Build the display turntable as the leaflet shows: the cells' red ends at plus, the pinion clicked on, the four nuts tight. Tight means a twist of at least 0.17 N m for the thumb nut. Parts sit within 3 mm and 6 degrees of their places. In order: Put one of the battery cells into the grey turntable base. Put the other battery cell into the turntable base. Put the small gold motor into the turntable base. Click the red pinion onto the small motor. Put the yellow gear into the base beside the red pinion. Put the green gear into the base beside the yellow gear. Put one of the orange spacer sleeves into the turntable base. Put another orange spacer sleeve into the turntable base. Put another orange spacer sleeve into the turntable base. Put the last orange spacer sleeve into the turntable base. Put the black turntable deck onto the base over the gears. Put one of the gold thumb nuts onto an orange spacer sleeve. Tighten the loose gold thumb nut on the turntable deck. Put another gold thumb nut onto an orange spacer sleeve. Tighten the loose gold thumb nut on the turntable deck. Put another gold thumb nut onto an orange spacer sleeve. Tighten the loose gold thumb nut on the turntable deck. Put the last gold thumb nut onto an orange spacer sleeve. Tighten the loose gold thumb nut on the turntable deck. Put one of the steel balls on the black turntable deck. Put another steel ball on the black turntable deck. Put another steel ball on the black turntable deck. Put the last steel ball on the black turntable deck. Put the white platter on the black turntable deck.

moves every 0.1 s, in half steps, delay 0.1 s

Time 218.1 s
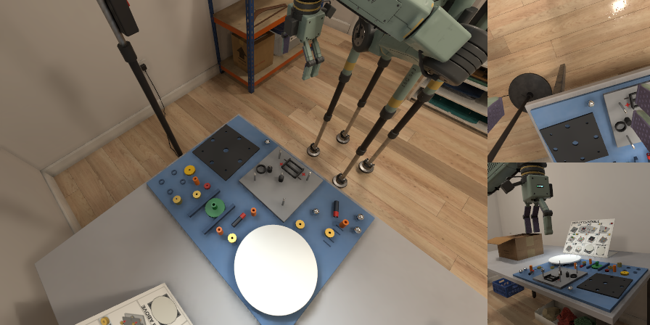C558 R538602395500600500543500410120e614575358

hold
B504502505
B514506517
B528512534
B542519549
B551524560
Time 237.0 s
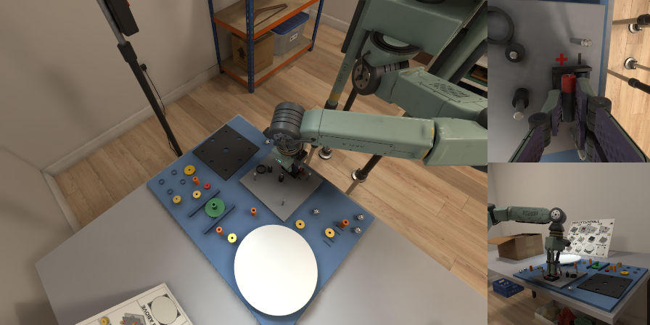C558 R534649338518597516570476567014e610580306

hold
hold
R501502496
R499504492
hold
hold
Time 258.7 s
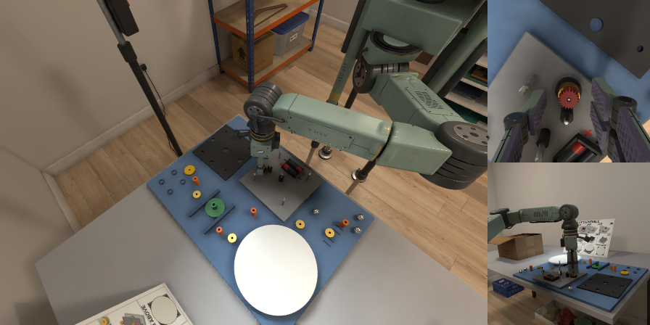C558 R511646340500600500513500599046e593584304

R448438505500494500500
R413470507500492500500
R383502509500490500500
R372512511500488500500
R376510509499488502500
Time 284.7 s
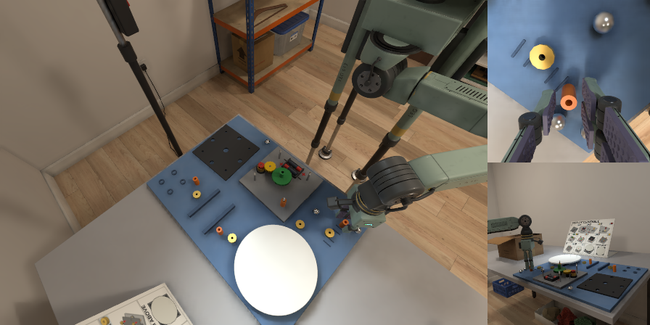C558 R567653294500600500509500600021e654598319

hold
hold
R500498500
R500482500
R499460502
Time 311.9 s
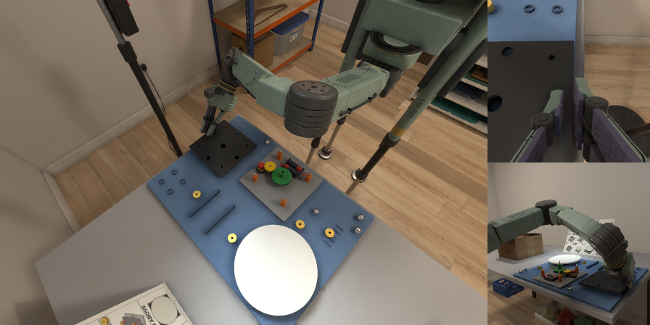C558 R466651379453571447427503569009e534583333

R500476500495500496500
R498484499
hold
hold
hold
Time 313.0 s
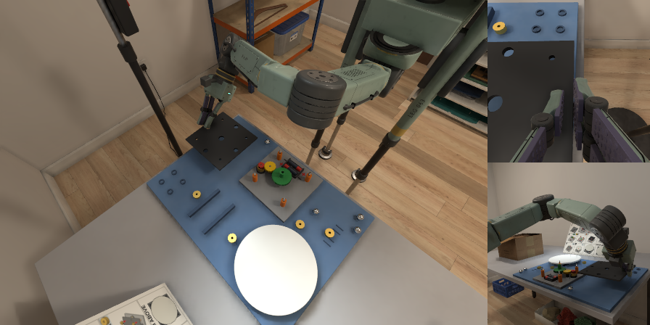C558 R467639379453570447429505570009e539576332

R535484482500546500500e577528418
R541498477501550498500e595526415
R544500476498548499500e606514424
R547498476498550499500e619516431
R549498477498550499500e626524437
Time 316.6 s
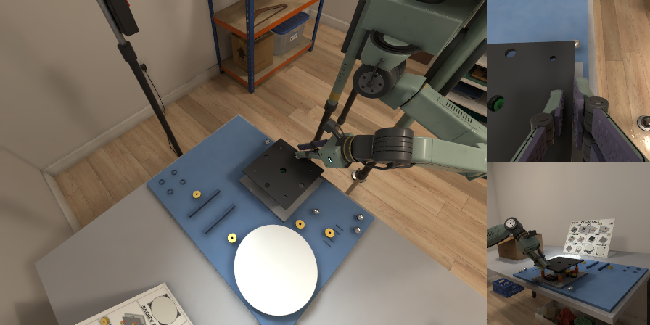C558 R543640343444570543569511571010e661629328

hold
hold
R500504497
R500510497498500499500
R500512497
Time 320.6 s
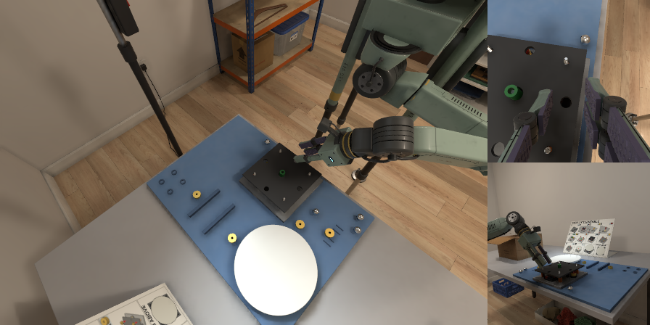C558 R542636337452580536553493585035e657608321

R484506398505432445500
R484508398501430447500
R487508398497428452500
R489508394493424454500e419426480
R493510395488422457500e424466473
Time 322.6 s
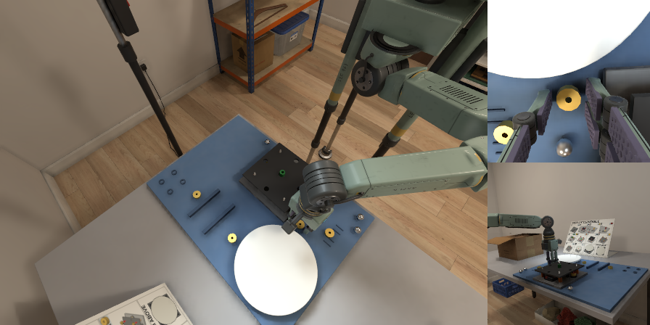C558 R537657295500600500436500577035e626586307

hold
R500500500500500500481
hold
hold
hold
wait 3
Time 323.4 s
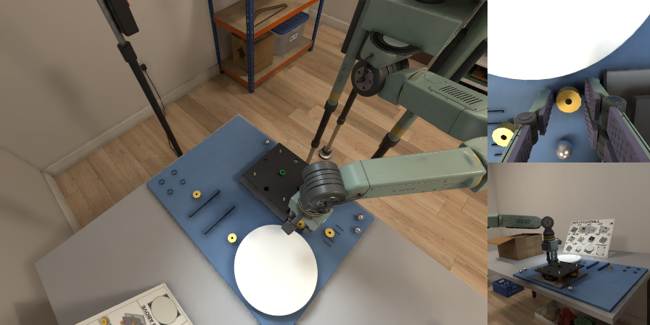C558 R537657295500600500436500577026e626586308

hold
R500498500
R500484500
R498462499
R497434500500492500500
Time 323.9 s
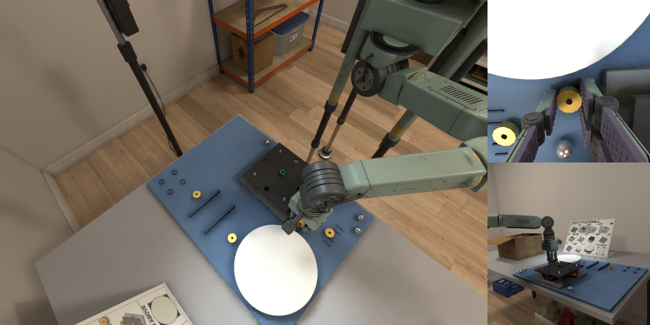C558 R537655295500600500436500577023e626585308

R496418502500480500500
R494428508501454498500e495482503
R490450513501426498500e490490500
R483470522502412501500e486492499
R478478531500406500500e482494496
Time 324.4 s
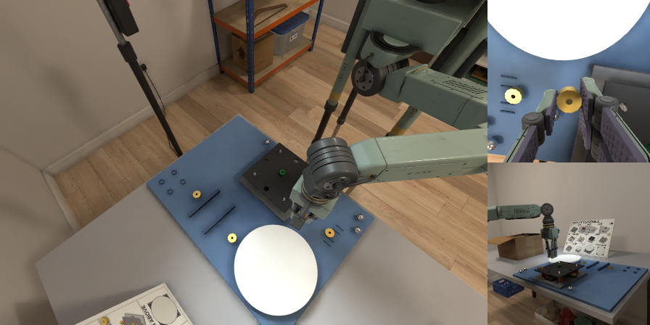C558 R535639297500600500412500547023e625579309

R476486537500408500500e480492497
R474490536500408500500e475502493
R471490536500406500500e474498495
R471494536502408501500e473510489
R478506528502412501500e478506493
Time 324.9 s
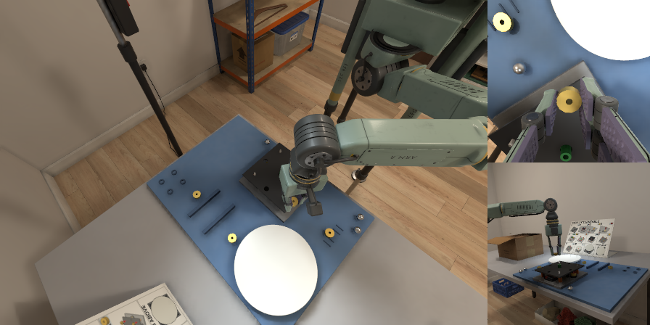C558 R529635306500600499406500467023e618578308

R485520522502420501500e487500497
R491524511500440500500
R498520503500464500500
R500514500
hold
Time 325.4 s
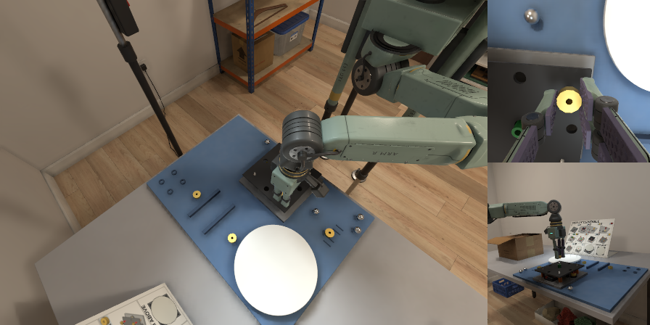C558 R526640309500600500435500424023e616578307

R500500500500500500500
hold
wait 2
R500502500
R500506503
R499508504
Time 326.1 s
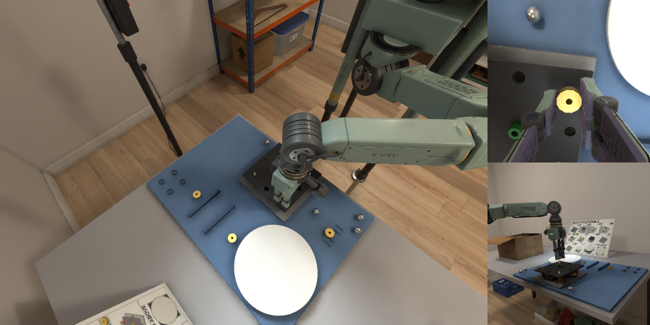C558 R526640309500600500435500424023e616578307

R499508504
hold
hold
hold
R501504498
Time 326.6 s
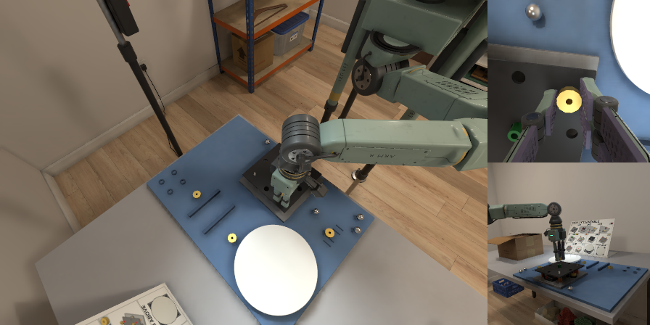C558 R526641310500600500435500424023e616579307

R501508498
R501508498
hold
hold
hold
R500504500
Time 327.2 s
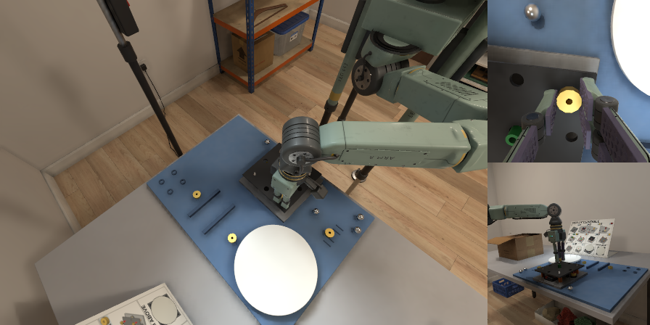C558 R526643310500600500435500424023e617579307

R500506500
hold
R501502498
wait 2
R501500498500542500500
R501500498500586500500
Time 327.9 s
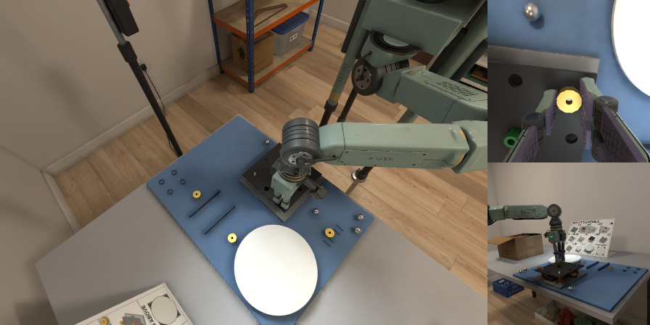C558 R526644310500600500434500425023e617580307

R501500498500610500500
R500500500500610500500
R498500499500610500500e496538489
R498500499500612500500
R498500499500610500500
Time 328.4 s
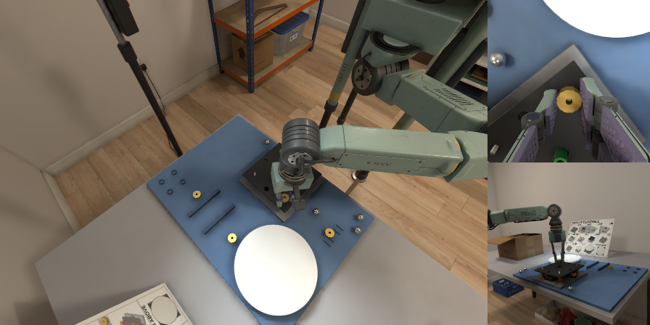C558 R526644310500600500401500510023e616589304

R500500497500610500500
R498500499500612500500
R498500499499612502500
R498500499499610502500
R498500499500610500500
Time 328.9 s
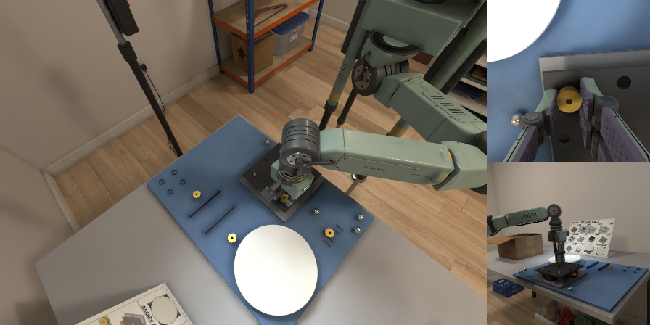C558 R526644310500600500453500588023e616595303

R497502500500610500500
R497502500500612500500e500496500
R497502500500612500500
R500502500500610500500
R500502500502610501500e498510499
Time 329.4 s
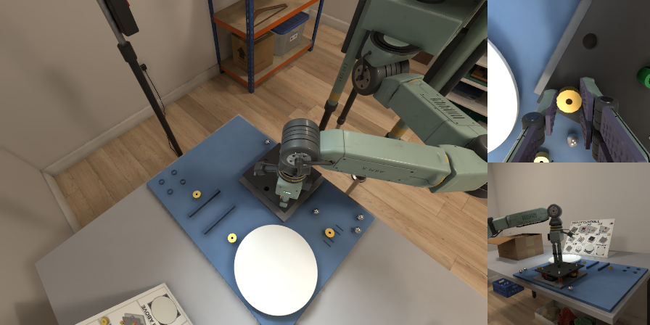C558 R526644310500600500547500588023e615597302

R500502500500612500500e503486502
R499502502500612500500
R499502502500610500500
R499502502500608500500
R499502502500610500500e503488502
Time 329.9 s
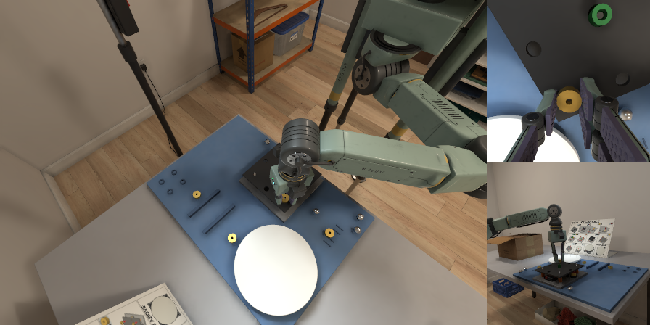C558 R526644309500600500599500510023e615598302

R500502500500612500500
R500502500500610500500
R499502502500612500500
R497504500500610500500
R498504499500610500500
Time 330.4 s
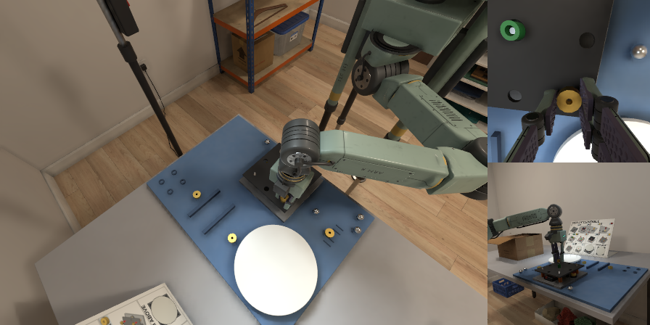C558 R526644310500600500564500423023e614599302

R498504499500604500500
R498504499500570500500
hold
hold
hold
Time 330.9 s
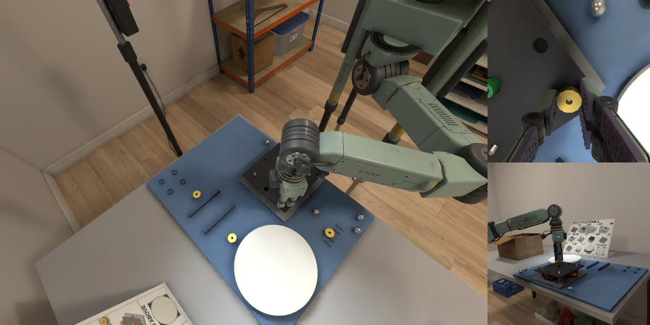C558 R526644310500600500510500400023e614601302

R498504499500478500514
R498502499500452500508
R500500500500422500500
R503498500499400502500
R500498500500390500500
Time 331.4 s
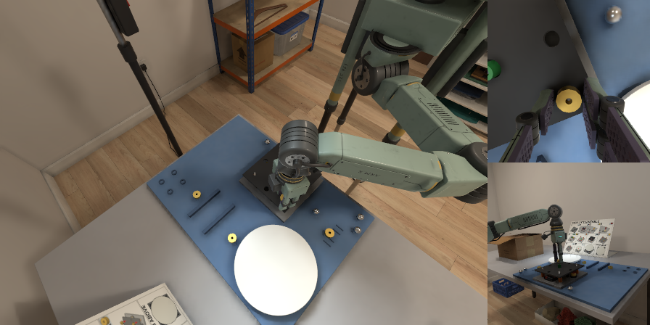C558 R526644309500600500548500412031e614599302

R500500500500388500500
R500500500500386500500
R500500500500388500500
R498500499500390500500
R498500499500388500500
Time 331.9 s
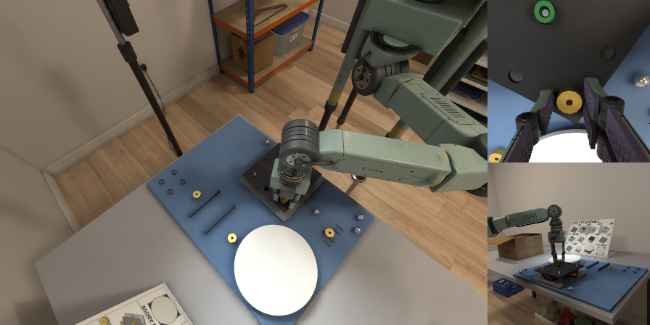C558 R526644309500600500600500492031e615593303

R501500498500386500500
R502498501500388500500
R502498501499390502500
R500500503499386502500
R502500501500388500500
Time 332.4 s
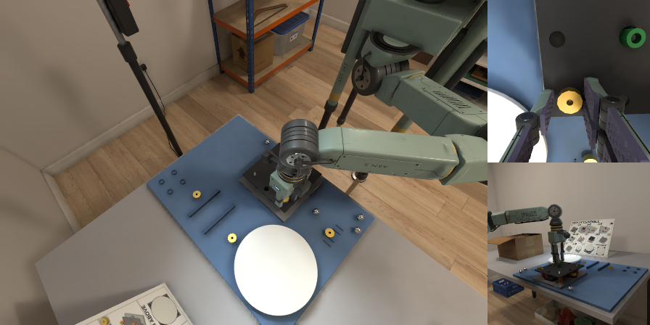C558 R526644310500600500561500579031e616585305

R500500500502388501500
R501500498502390501500
R501500498500388500500e502488504
R500500500500388500500e500498500
R499500502500388500500e499496502
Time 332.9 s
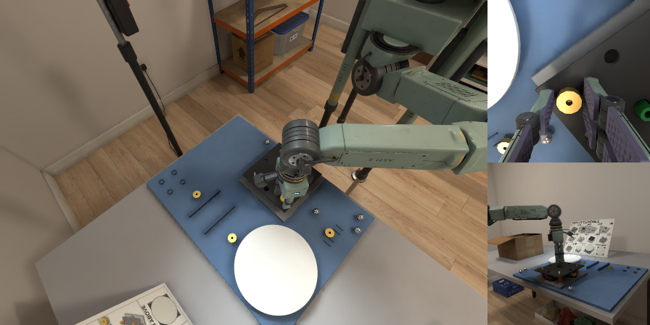C558 R526644310500600500467500594031e616580307

R499500502500386500500e498504499
R500500500500386500500
R498500499500388500500e498502499
R500500500500388500500e500506497
R500500500500388500500
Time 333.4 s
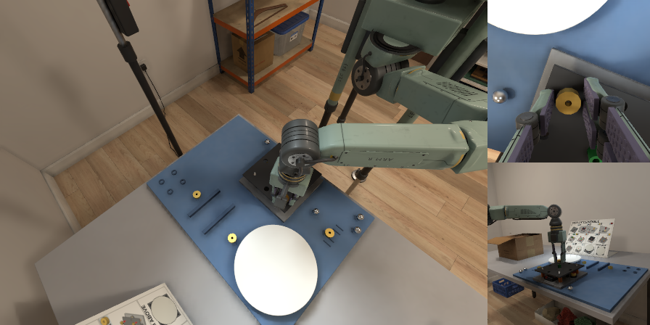C558 R526644310500600500403500523031e616581307

R503500500500388500500e503502500
R503500500500386500500e500502500
R500500500502388501500
R500500500500388500500
R500498500500396500500
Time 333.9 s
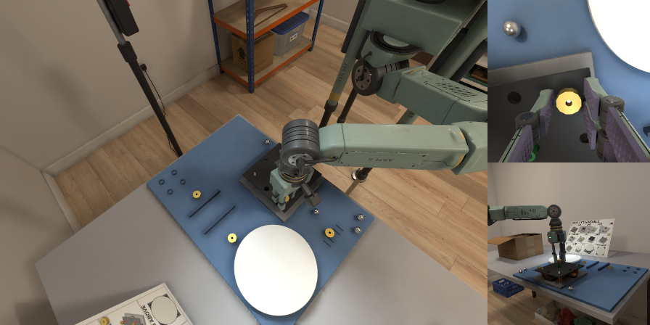C558 R526644310500600500427500431031e616577308

R500500500500432500500e497482508
R500500500500472500500
hold
hold
R499500502500506500484
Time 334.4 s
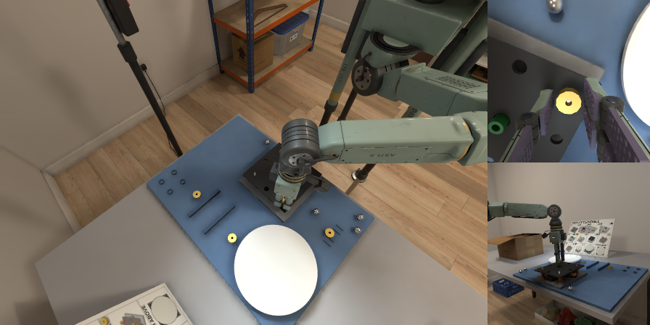C558 R526644310500600500461500408031e616574309

R499500502500518500500
R500500500500554500500
R500500500500592500500
R500500500500612500500
R500500500500614500500
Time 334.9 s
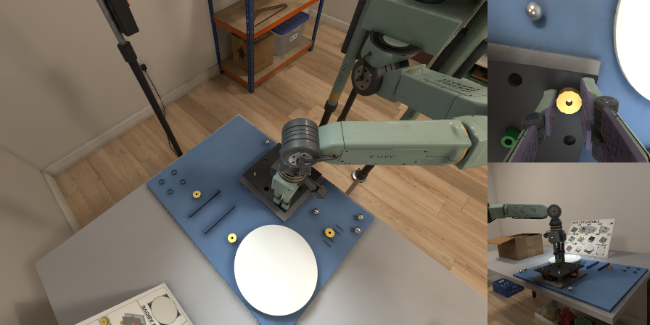C558 R526644310500600500424500435023e616579307

R499500502500614500500
R499500502500614500500e500540487
R500500500500616500500
R500502500500614500500
R500500500500616500500
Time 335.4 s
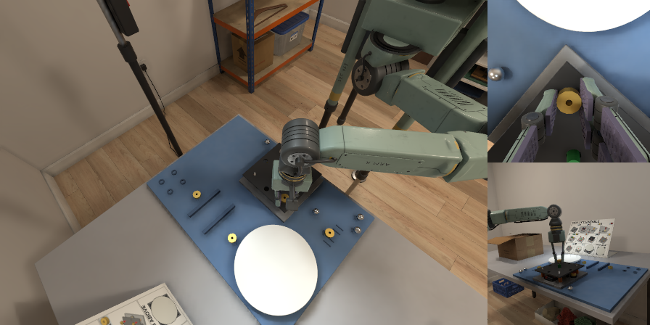C558 R526644310500600500405500531023e616588304

R500500500501616498500
R500500500501614498500
R500500500500616500500
R500500500500614500500
R500500500500614500500e497528495
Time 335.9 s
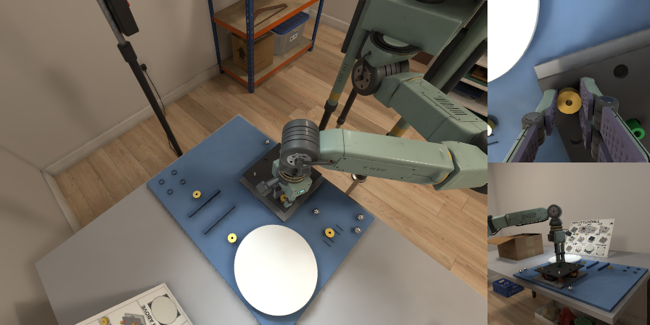C558 R526644310500600500475500597023e615595303

R500500500500618500500
R500500500500616500500e502494501
R500500500500616500500
R500500500500616500500
R500500500500614500500e498508499
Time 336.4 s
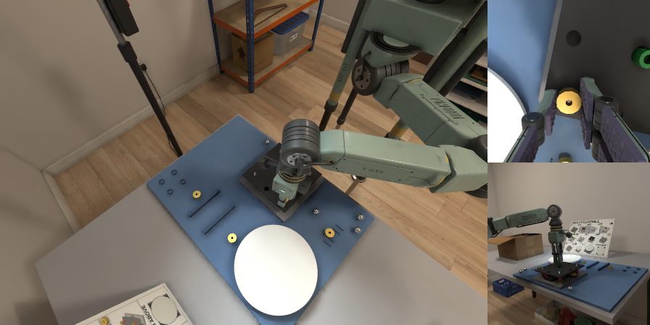C558 R526644310500600500570500571023e615597302

R500500500500614500500e503486502
R501498498500616500500
R501498498500614500500
R501498498500614500500e498506499
R500498500500616500500e503484502
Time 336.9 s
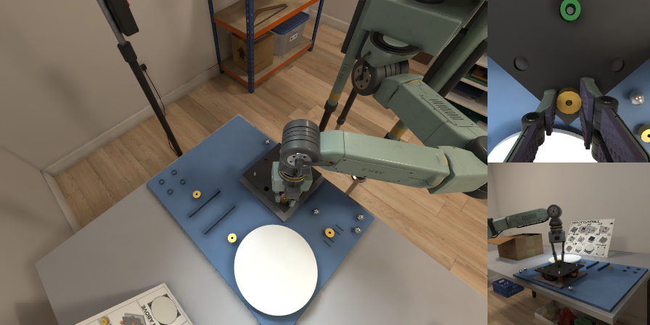C558 R526644310500600500598500478023e615598302

R500498500500616500500
R498498499500616500500
R498498499499616502500
R500498500499608502500
R500498500499572502500
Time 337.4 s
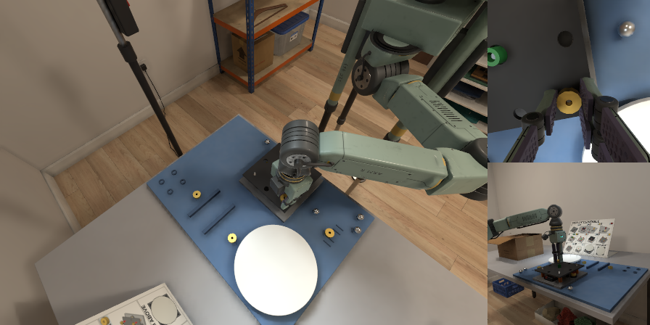C558 R526644310500600500532500405023e615600302

R498498499500528500500
hold
hold
R498498499499478502515
R498498499499452502508
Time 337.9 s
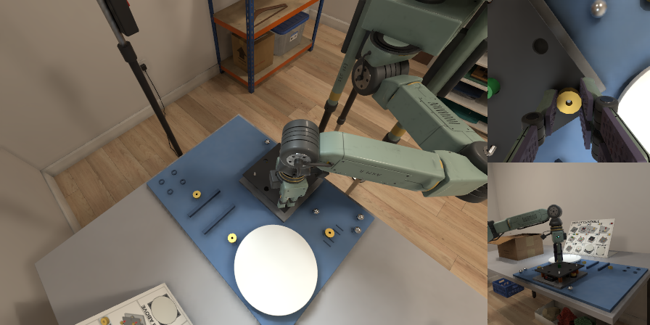C558 R526644310500600500512500401023e614600302

R498500499500422500500
R499502502500398500500
R500500500500390500500
R503498500500388500500
R501500498502388501500
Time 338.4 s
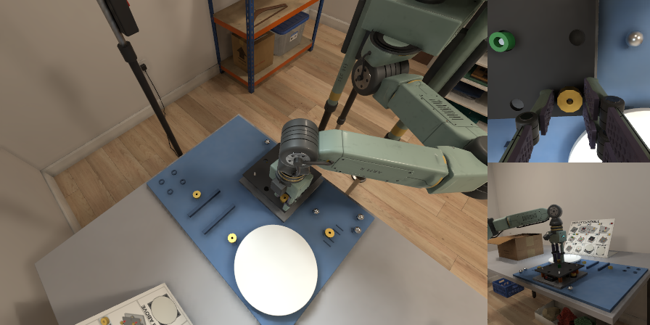C558 R526644309500600500579500438031e615595303

R500500500500388500500
R500500500500386500500
R500500500500390500500
R500498500502390501500
R500498500500386500500
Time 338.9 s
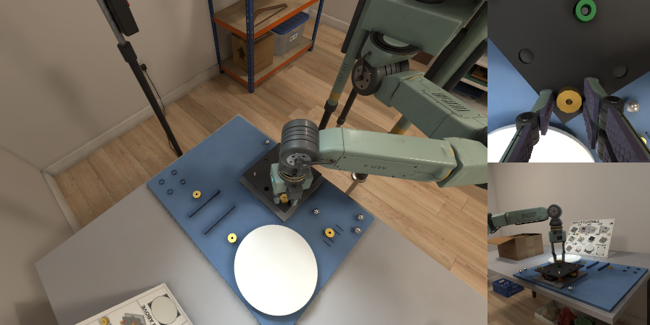C558 R526644309500600500595500532031e616588304

R500498500500388500500
R498500499500388500500
R501500498500388500500
R500500500500388500500e501482506
R502500501500388500500e502496501
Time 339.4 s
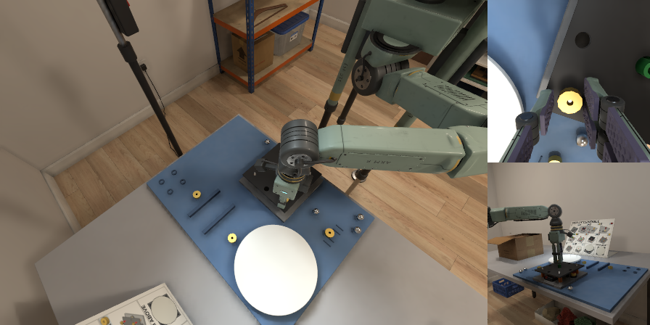C558 R526644309500600500525500597031e616581307

R499502502500388500500
R500500500500386500500e502496501
R500498500500386500500e503502500
R502500501500388500500e503502500
R502500501500386500500e501508498
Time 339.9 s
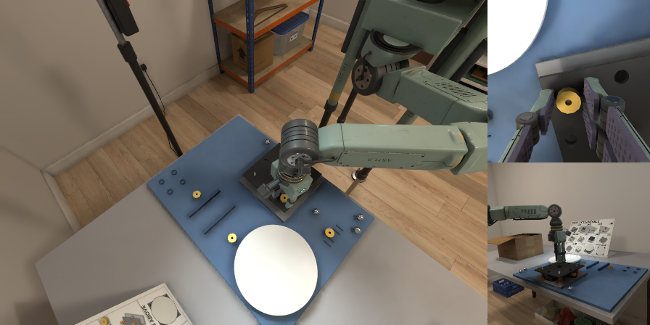C558 R526644310500600500432500574031e616580307

R500500500500388500500
R500502500500388500500e500492503
R500500500500388500500e498502499
R500502500500390500500
R500502500500390500500e498504499
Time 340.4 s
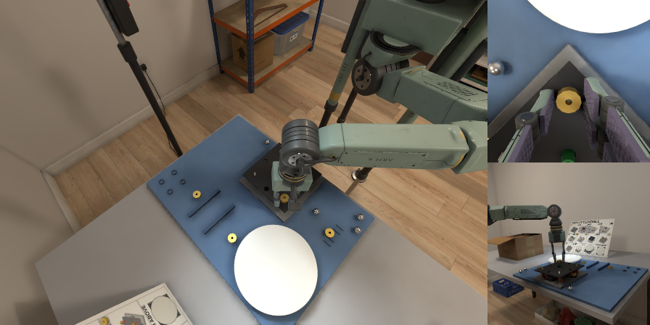C558 R526644310500600500402500483031e616580307

R500500500500390500500e498504499
R500498500500388500500
R500498500500394500500e498474509
R500498500500432500500
hold
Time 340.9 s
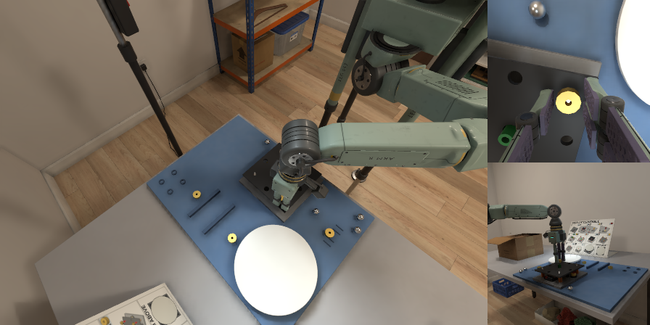C558 R526644310500600500456500410031e616577308

hold
R500500500500500500500
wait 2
R500500500500506500484
R499500502500518500500
R500500500500554500500
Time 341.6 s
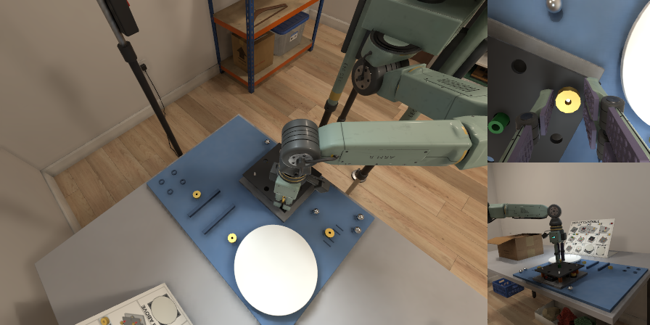C558 R526644310500600500458500409027e616577308

R498500499500590500500
R500500497500610500500
R500502497500616500500
R500502497500618500491e499538489
R500502497499614502500
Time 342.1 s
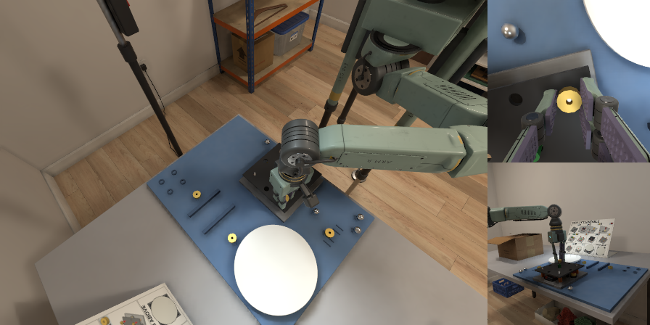C558 R526644310500600500405500470023e616585305

R500502500499614502500
R500502500500616500500
R498500499500614500500
R497500500500616500500e496534492
R499500502500616500500
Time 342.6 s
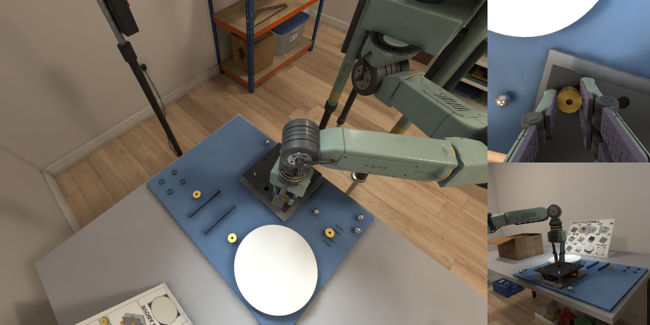C558 R526644310500600500425500566023e616593303

R499500502500614500500
R499500502500614500500
R499500502500616500500
R499500502500616500500e502492501
R499500502500618500500
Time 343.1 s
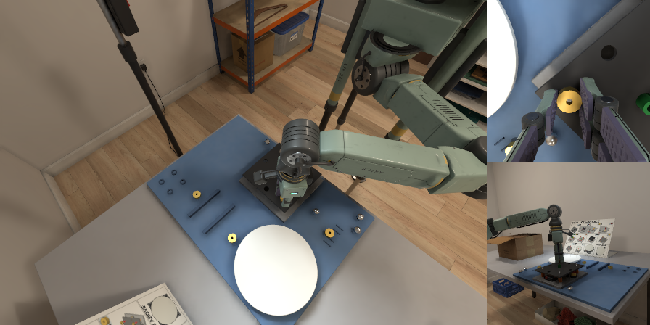C558 R526644310500600500516500599023e615597302

R499500502500616500500
R500500500500616500500e497514498
R502500501500614500500e503488502
R500500500500616500500
R500500500500616500500
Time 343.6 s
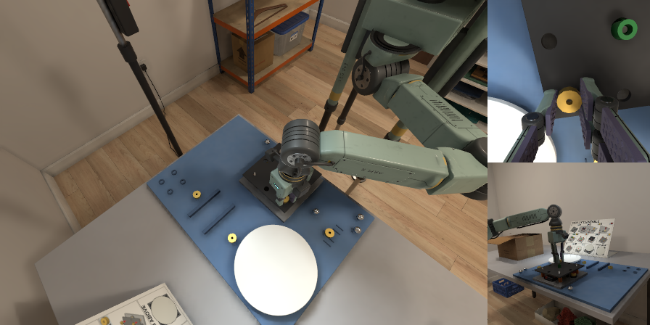C558 R526644310500600500593500537023e615596303

R500500500500614500500e498508499
R501500498500618500500e500484503
R501500498500616500500
R501500498498614499500
R501500498498616499500
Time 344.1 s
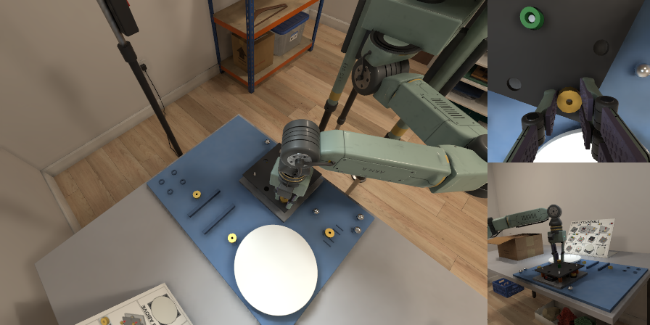C558 R526644310500600500581501441023e615597302

R501500498500616500500
R500500497500608500500
R500500497500570500500
hold
hold
